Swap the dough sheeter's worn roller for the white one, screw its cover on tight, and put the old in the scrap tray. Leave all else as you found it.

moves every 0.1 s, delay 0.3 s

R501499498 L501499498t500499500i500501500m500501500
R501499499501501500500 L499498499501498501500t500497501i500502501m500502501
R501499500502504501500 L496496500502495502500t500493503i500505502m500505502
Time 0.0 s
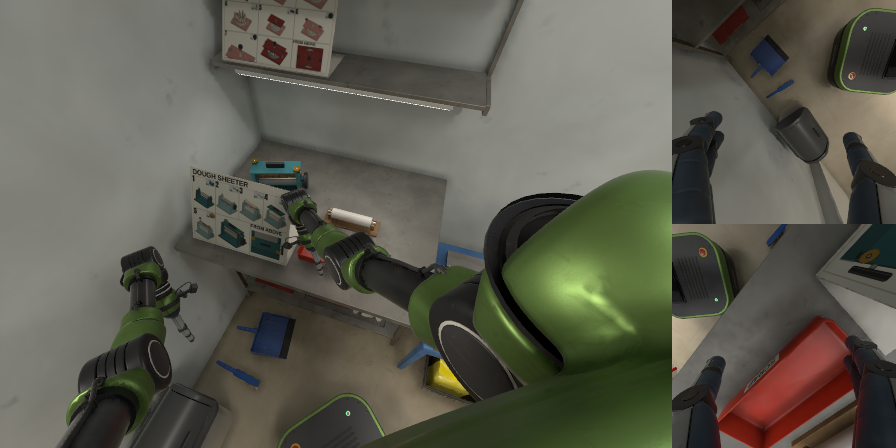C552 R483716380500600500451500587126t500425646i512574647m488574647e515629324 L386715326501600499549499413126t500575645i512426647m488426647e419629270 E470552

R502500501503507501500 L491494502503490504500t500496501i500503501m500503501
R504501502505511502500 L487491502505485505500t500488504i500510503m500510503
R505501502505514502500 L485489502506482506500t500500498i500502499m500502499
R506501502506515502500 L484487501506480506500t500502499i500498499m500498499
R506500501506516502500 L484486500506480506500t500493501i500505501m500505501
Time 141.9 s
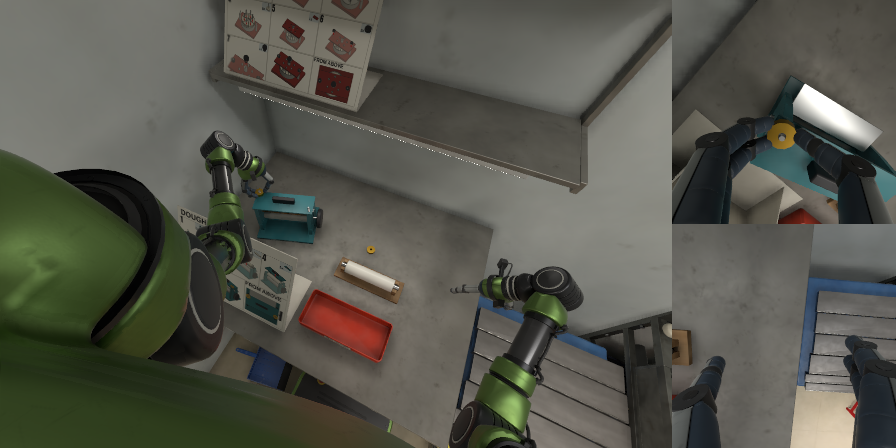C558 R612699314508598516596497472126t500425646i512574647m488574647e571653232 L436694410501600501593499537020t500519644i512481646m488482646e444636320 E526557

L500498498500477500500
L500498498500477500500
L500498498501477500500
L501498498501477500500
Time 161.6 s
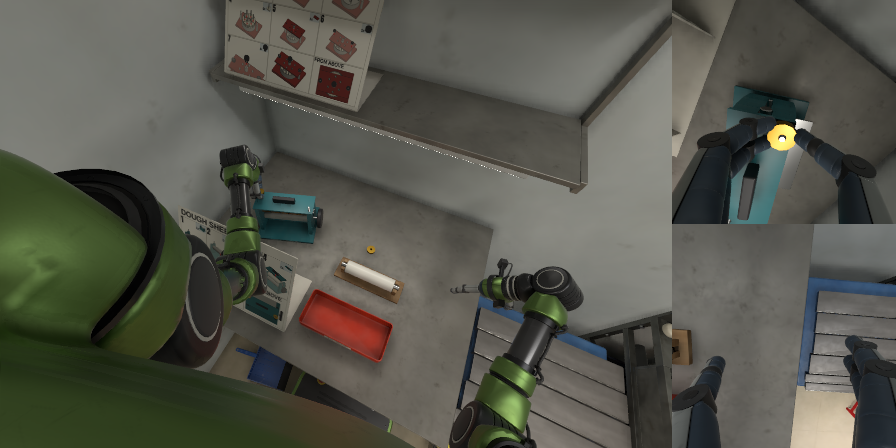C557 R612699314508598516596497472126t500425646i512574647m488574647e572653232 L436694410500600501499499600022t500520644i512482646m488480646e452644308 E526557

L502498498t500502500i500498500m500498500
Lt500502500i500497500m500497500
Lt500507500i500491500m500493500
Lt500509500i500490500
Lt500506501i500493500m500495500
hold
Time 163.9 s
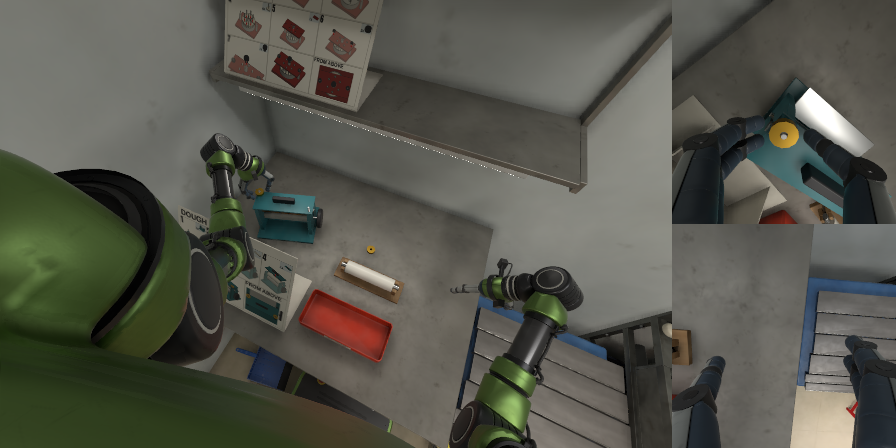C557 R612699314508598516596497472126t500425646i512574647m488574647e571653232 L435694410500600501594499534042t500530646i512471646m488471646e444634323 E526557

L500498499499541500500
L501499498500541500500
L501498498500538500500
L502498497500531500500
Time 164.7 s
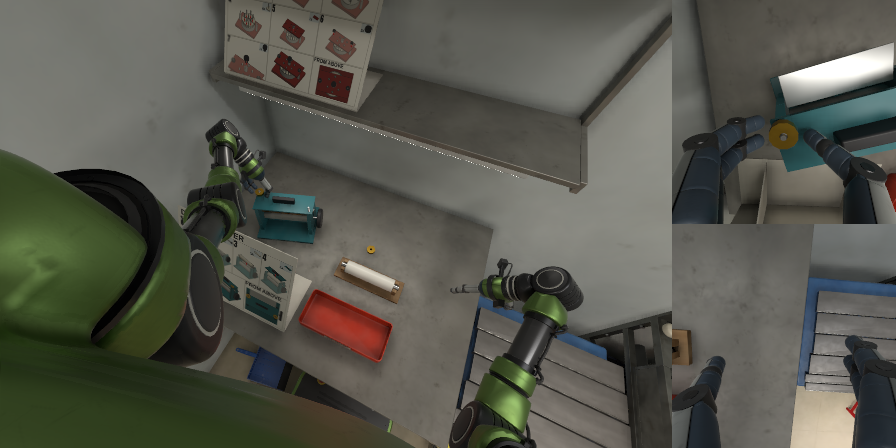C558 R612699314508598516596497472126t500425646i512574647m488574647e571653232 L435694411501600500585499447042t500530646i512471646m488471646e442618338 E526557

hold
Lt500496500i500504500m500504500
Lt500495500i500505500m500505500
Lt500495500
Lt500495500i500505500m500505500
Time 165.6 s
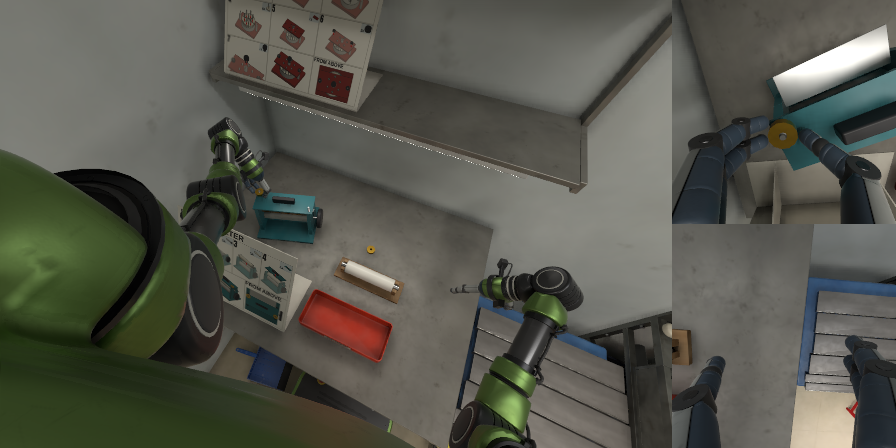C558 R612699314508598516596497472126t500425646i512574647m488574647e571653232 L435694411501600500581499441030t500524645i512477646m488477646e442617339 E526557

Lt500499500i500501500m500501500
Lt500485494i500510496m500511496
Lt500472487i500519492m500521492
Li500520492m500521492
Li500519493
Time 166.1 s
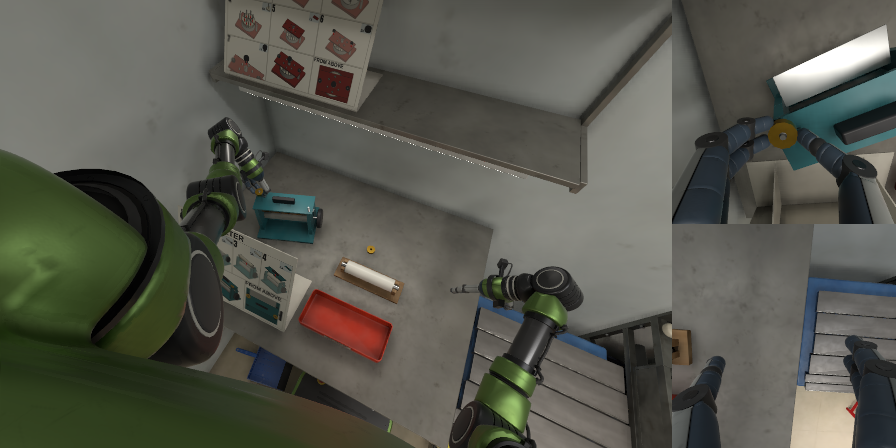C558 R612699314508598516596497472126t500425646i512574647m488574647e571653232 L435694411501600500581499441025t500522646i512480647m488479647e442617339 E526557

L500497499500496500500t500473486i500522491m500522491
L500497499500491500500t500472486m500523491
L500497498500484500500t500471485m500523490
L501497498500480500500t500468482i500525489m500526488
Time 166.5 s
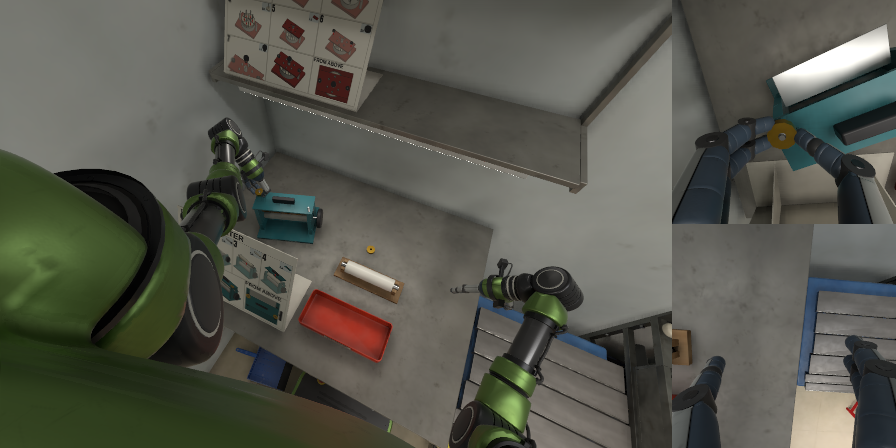C558 R612699314508598516596497472126t500425646i512574647m488574647e571653232 L435694411501600500581499442020t500519644i512482646m488481646e442617339 E526557

L500497498500478500500t500467481i500526488m500527488
L500497499500477500500
L500497499500477500500
L500497499500476499500
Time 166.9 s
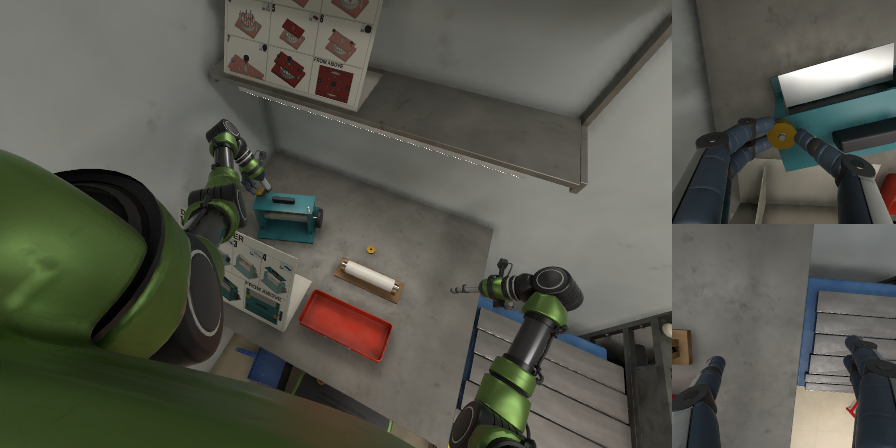C558 R612699314508598516596497472126t500425646i512574647m488574647e571653232 L436694410501600500590499457020t500518644i512482646m488481646e442620336 E526557

L500497499501476499500
L500497499501477500500
L500497499501477500500
L500497499500477500500
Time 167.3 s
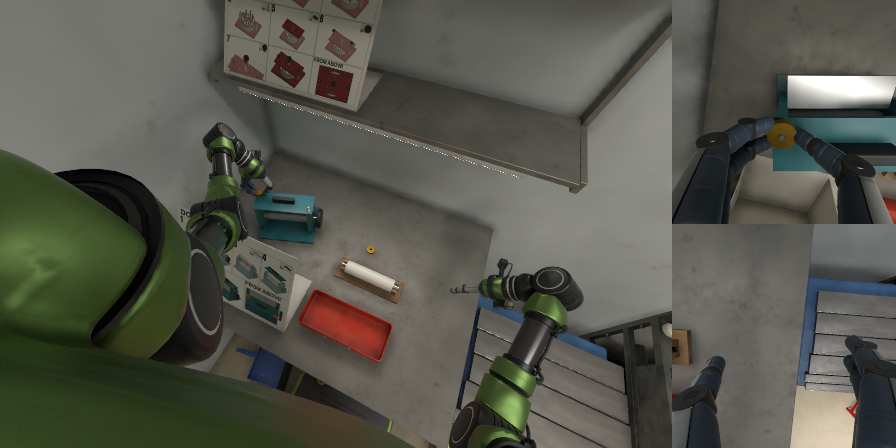C558 R612699314508598516596497472126t500425646i512574647m488574647e571653232 L436694410501600500599499486019t500518644i512482646m488482646e442627330 E526557

L500497499500476500500
L500497499500477500500
L500497499501477500500
L500497498501477499500
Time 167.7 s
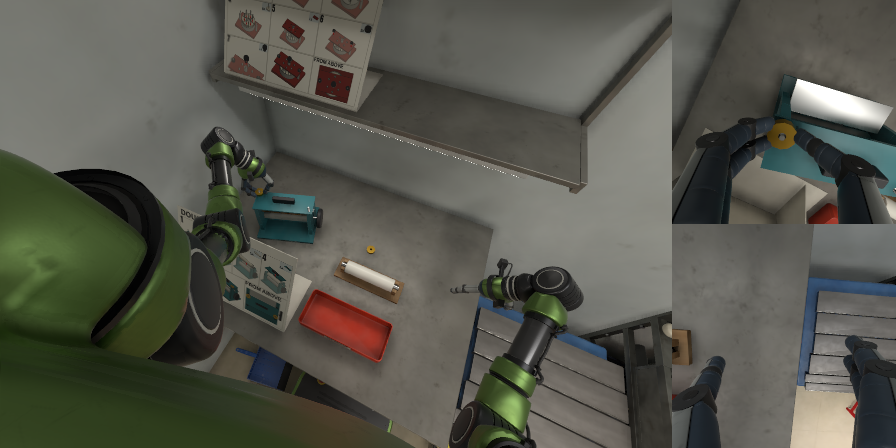C558 R612699314508598516596497472126t500425646i512574647m488574647e571653232 L436694410501600500599499513019t500518644i512482646m488482646e443631325 E526557

L500497498501477500500
L500497498500477500500
L500497498500477500500
L500497498500477500500
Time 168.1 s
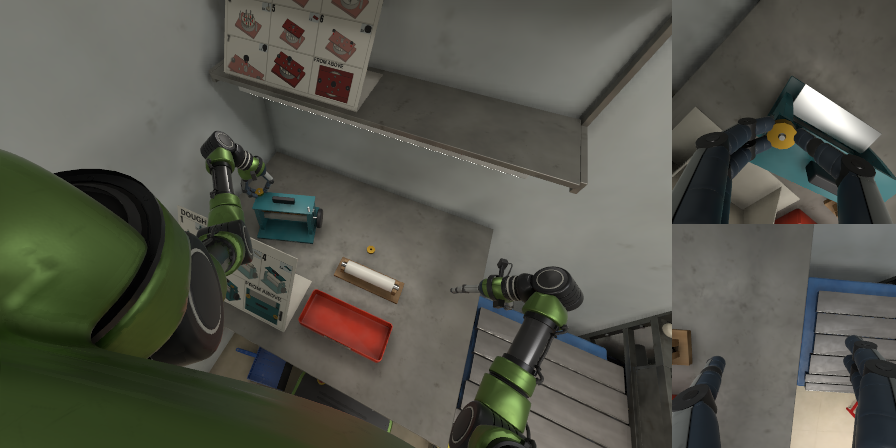C558 R612699314508598516596497472126t500425646i512574647m488574647e571653232 L436694410501600500592499540019t500518644i512482646m488482646e444636320 E526557

L500497498501477500500
L500497498501477500500
L500497498501477500500
L500497498500477500500
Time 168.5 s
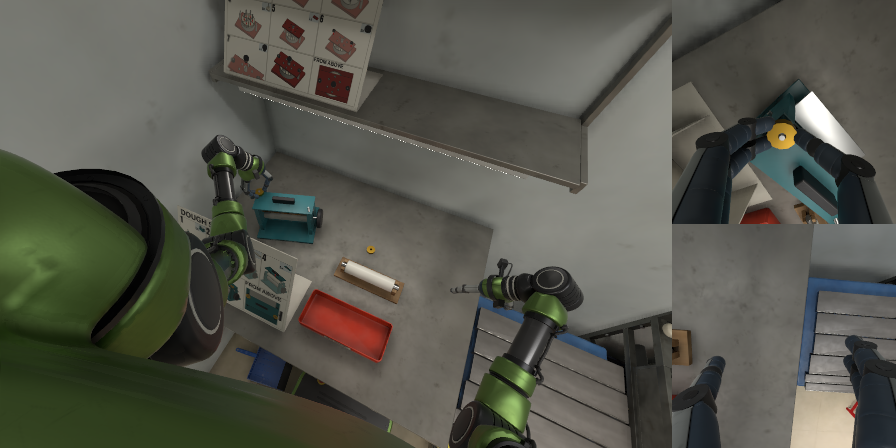C558 R612699314508598516596497472126t500425646i512574647m488574647e571653232 L436694410501600500580499560019t500518644i512482646m488482646e445638317 E526557

L500497498500477500500
L500497498500477500500
L500497498501477500500
L500497498501476500500
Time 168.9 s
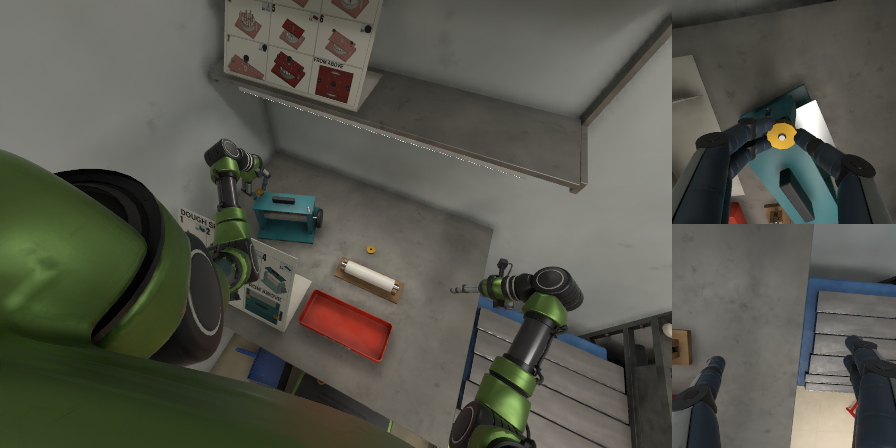C558 R612699314508598516596497472126t500425646i512574647m488574647e571653232 L436694410501600500561499579019t500518644i512482646m488482646e447641313 E526557

L500497498501476501500
L500497498500477501500
L500497498500477500500
L500497498500478500500
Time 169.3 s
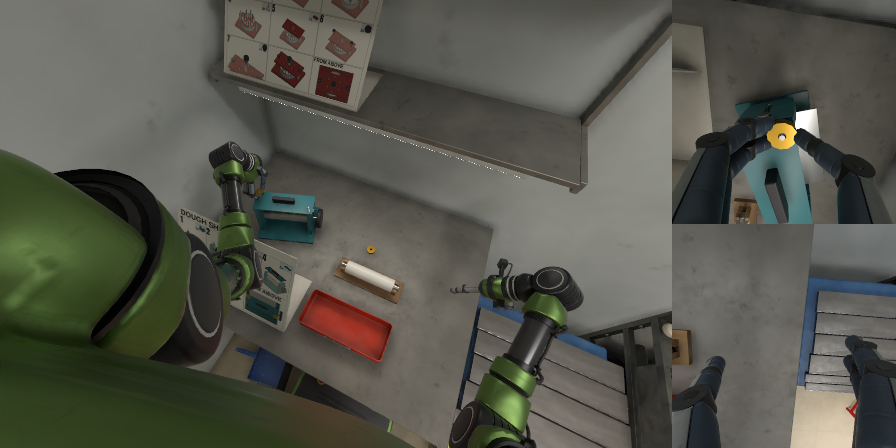C558 R612699314508598516596497472126t500425646i512574647m488574647e571653232 L436694410501600501537499593019t500518644i512482646m488482646e449643310 E526557

L500497497500480500500
L500497497501484501500
L500497497501489500500
hold
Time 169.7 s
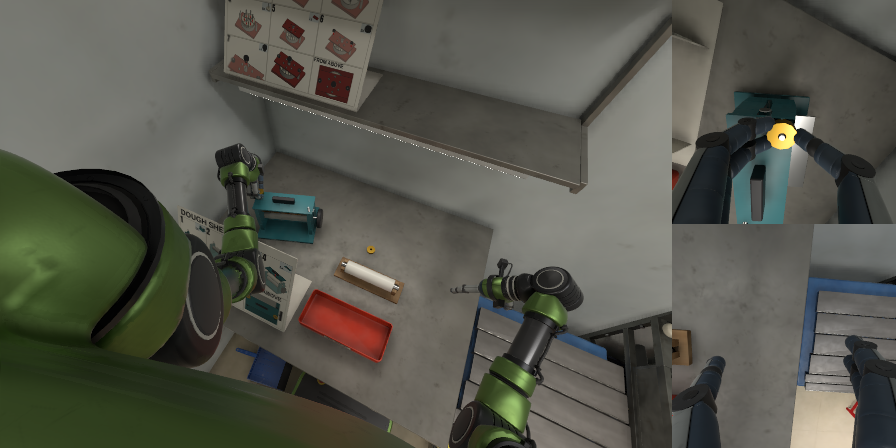C558 R612699314508598516596497472126t500425646i512574647m488574647e571653232 L436694410500600501508499600019t500518644i512482646m488482646e452644308 E526557

L500497497500498500500
hold
hold
Lt500475488i500521491m500521491
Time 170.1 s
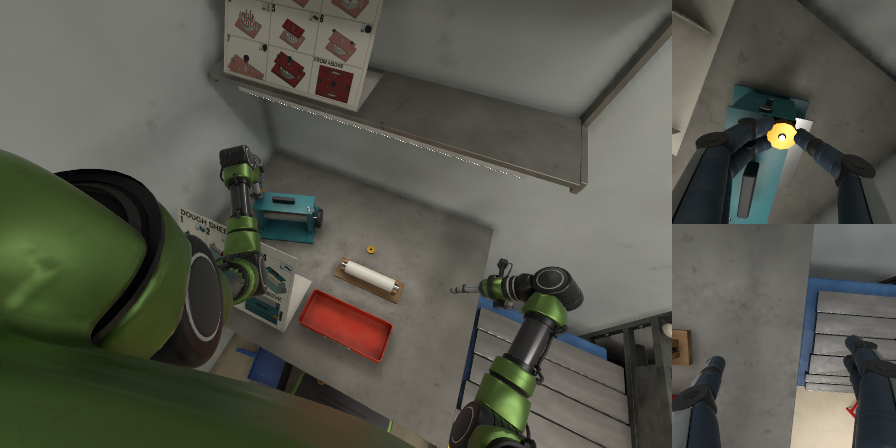C558 R612699314508598516596497472126t500425646i512574647m488574647e571653232 L436694410500600501498499600019t500518644i512482646m488482646e452644308 E526557

Lt500491497i500507498m500508498
Lt500501500i500499500m500499500
Lt500502500i500498500m500498500
Lt500502500i500497500m500497500
Lt500502500i500496500m500496500
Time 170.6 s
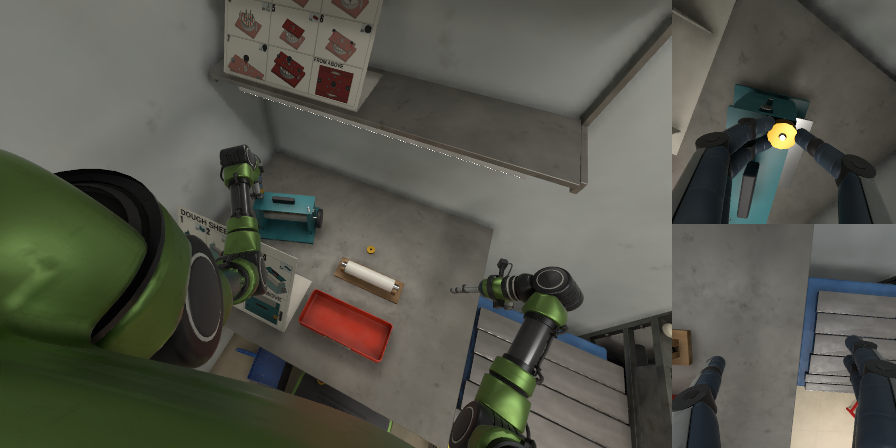C558 R612699314508598516596497472126t500425646i512574647m488574647e571653232 L436694410500600501498499600021t500520645i512482646m488481646e452644308 E526557

Lt500507500i500492500m500492500
Lt500509500
Lt500506500
Lt500502500
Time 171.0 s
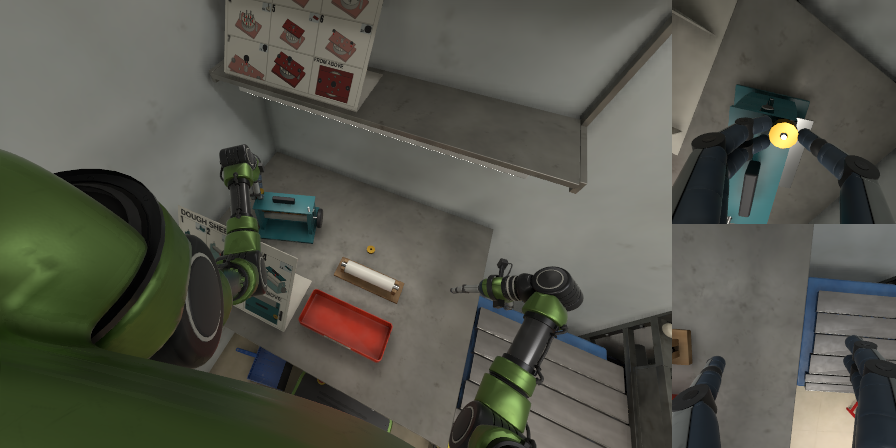C557 R612699314508598516596497472126t500425646i512574647m488574647e571653232 L436694410500600501498499600029t500524645i512478646m488477646e452644308 E526557

L501499499500502500500
L501499499500508500500
L501499498500516500500
L500499498500527500500
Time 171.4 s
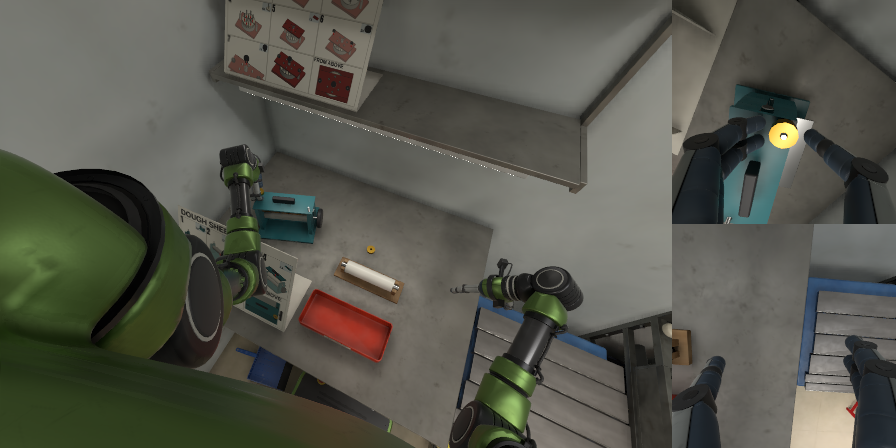C557 R612699314508598516596497472126t500425646i512574647m488574647e571653232 L436694410500600501499499600042t500530645i512472646m488471646e452644308 E526557

L500499498500535500500
L500499498500539500500
L500499499501541500500
L500499499501541500500
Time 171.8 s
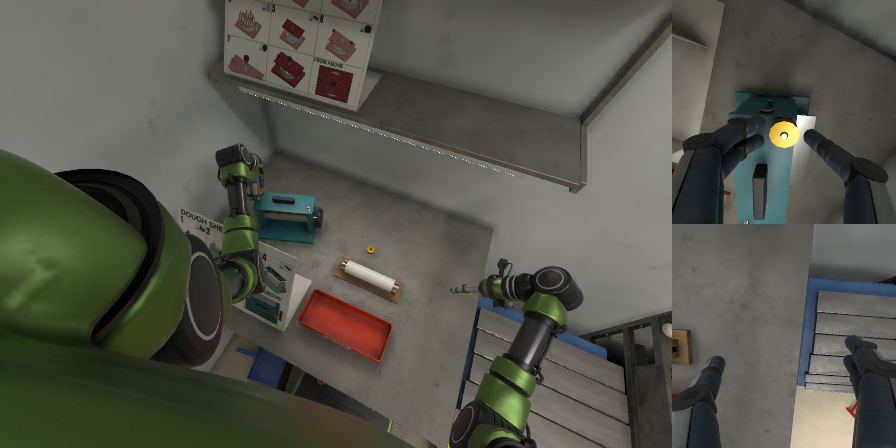C557 R612699314508598516596497472126t500425646i512574647m488574647e571653232 L436694410500600500525500597042t500530645i512472646m488471646e451644309 E526557

L500499499500542499500
L500498499500541499500
L500498499500541499500
L500498499500541500500
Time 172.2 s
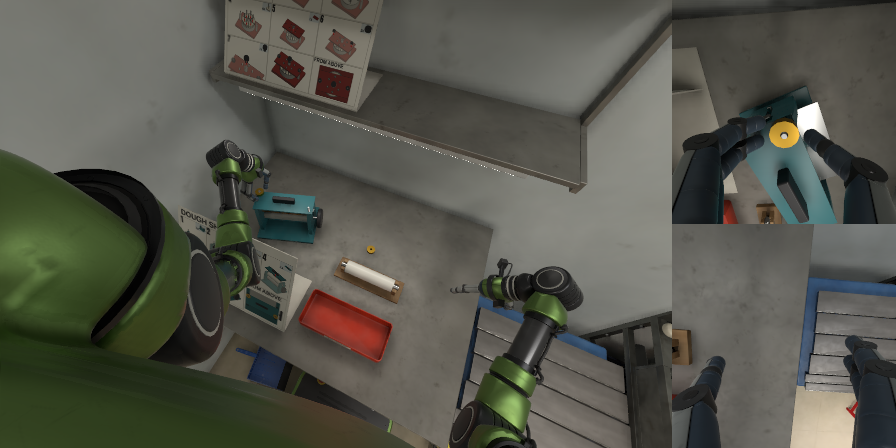C557 R612699314508598516596497472126t500425646i512574647m488574647e571653232 L436694410500600501567499574042t500530645i512472646m488471646e447641314 E526557

L500498499500542500500
L500499499500542500500
L500499499500541499500
L500498499500541500500
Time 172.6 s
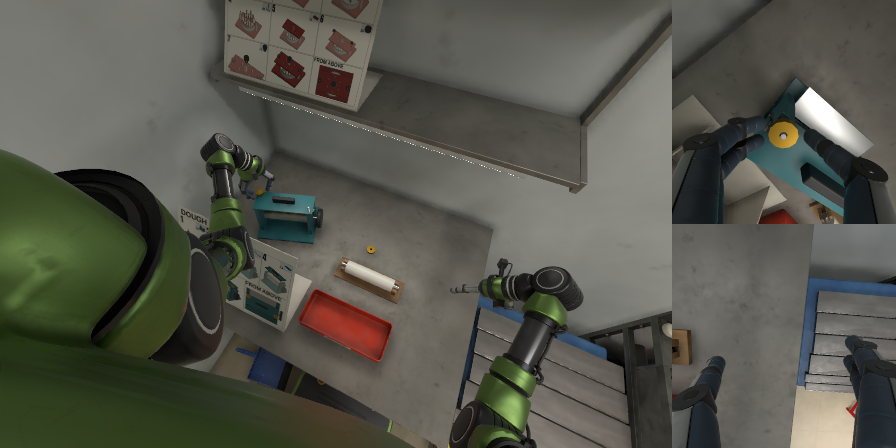C557 R612699314508598516596497472126t500425646i512574647m488574647e571653232 L436694410500600501594499534042t500530645i512472646m488471646e444635321 E526557

L501498499500541500500
L501498498500541500500
L501498498500540500500
L501498498500535500500
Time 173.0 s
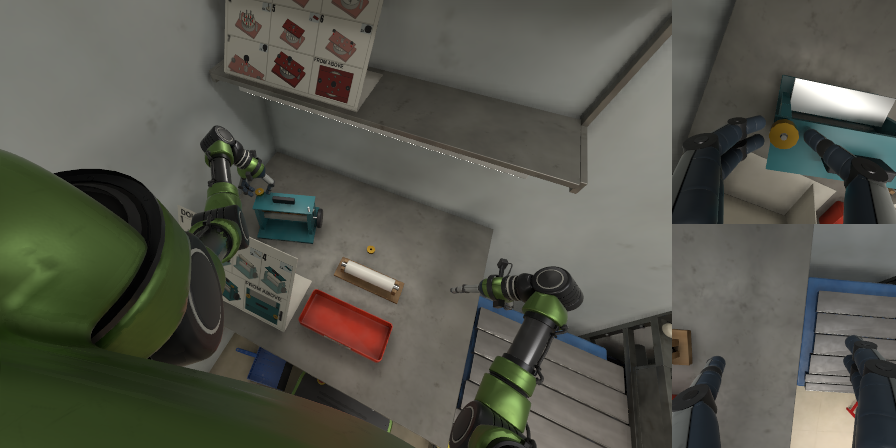C557 R612699314508598516596497472126t500425646i512574647m488574647e571653232 L435694411501600501599499486042t500530645i512472646m488471646e442627330 E526557

L502498498499527500500
L502498497499516500500
hold
hold
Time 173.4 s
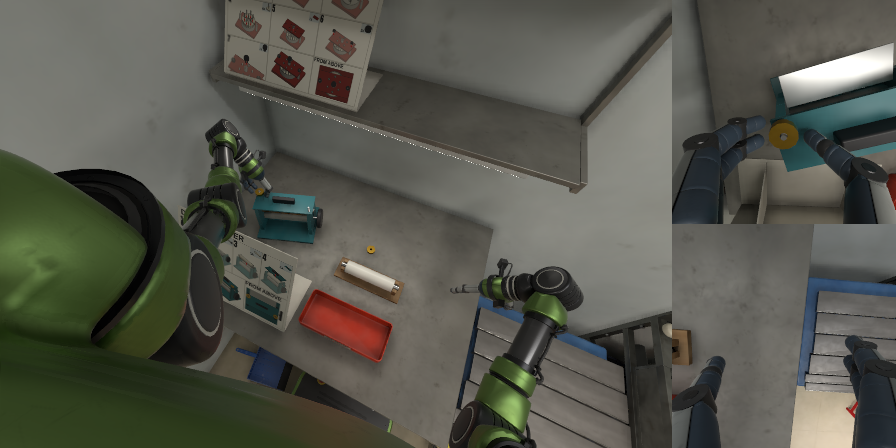C558 R612699314508598516596497472126t500425646i512574647m488574647e571653232 L435694411501600500584499446042t500530645i512472646m488471646e442618338 E526557

hold
Lt500497500i500503500m500504500
Lt500496500i500504500
Lm500505500
Lt500496500i500504500m500504500
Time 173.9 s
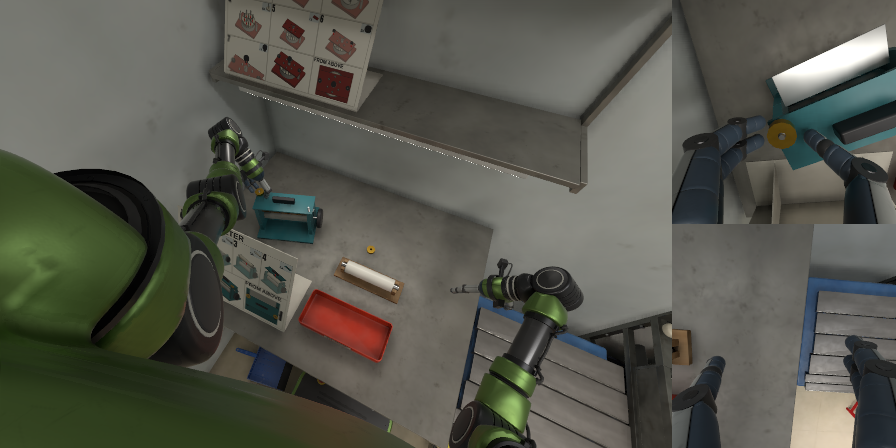C558 R612699314508598516596497472126t500425646i512574647m488574647e571653232 L436694411501600499581499441042t500530645i512472646m488471646e442617339 E526557

Lt500496500i500504500m500504500
Lt500496500m500504500
Lt500496500i500504500m500504500
Lt500496500i500499500m500504500
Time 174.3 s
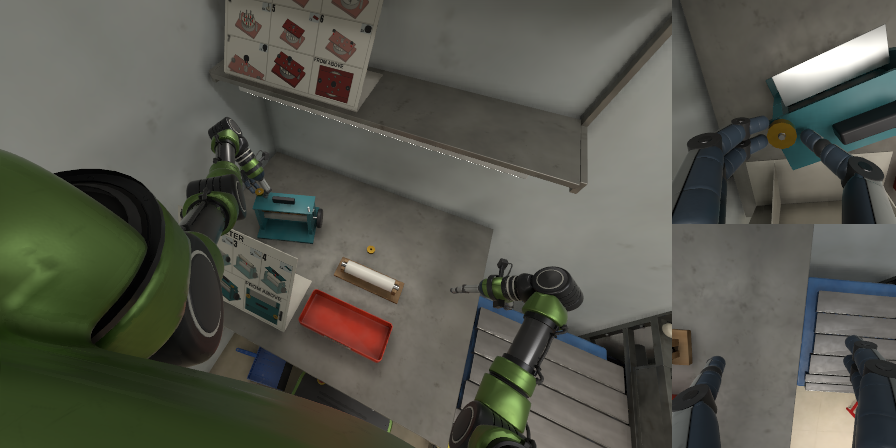C558 R612699314508598516596497472126t500425646i512574647m488574647e571653232 L436694411501600499581499441033t500526645i512476646m488476646e442617339 E526557

Lt500496500m500499500
Lt500501500i500500501m500501500
Lt500488495i500511497m500511496
Lt500475488i500522492m500522491
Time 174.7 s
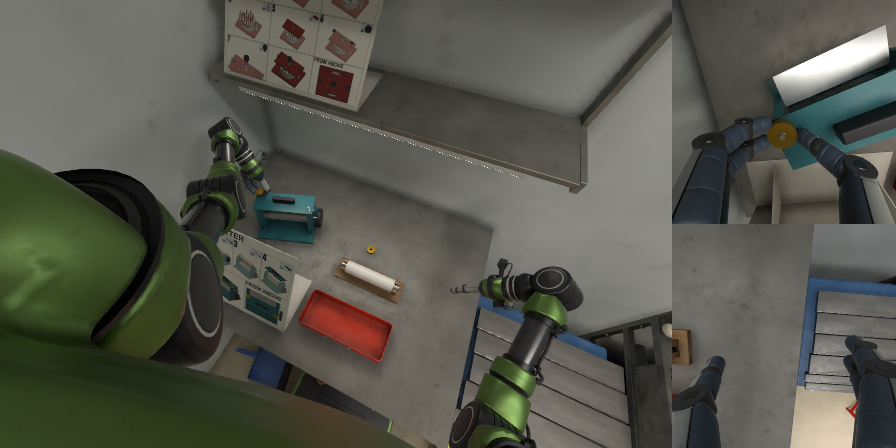C558 R612699314508598516596497472126t500425646i512574647m488574647e571653232 L436694411501600499581499441025t500521645i512478646m488480647e442617339 E526557

Lt500467481i500528487m500529487
L500498499501496500500t500470484i500525490m500526489
L500498499501491500500t500476489i500520493m500521492
L500497499500484500500t500478490i500518494m500519493
L500498499500480500500t500475488i500521492m500522491
